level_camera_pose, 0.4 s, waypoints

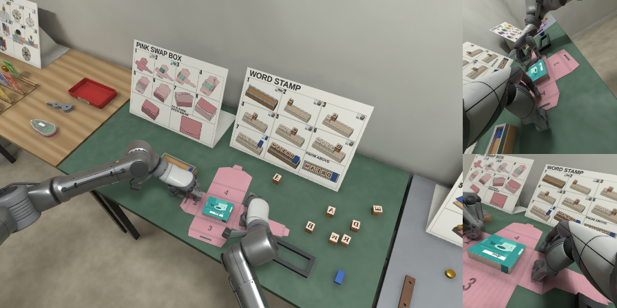R -9 908 462, -31 88 35, 34 -24 91, 11, tips 17 32 122, 18 72 124, 7 47 80, -11 43 71. L -193 913 517, 12 99 -3, -97 12 23, 17, tips 16 -27 122, 18 -72 124, 7 -47 80, -11 -43 71. Base. Camera 918, -4 79 61, 100 6 0
R498727366469588535534476591011t500500500i500500500m500500500r500500500 L452728379512599497403512523017t500500500i500500500m500500500r500500500 B500500500

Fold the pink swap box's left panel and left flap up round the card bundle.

R498729365469588536534475591032t496479504i500500499 L452727379512599497403512523001t501495501r499500500
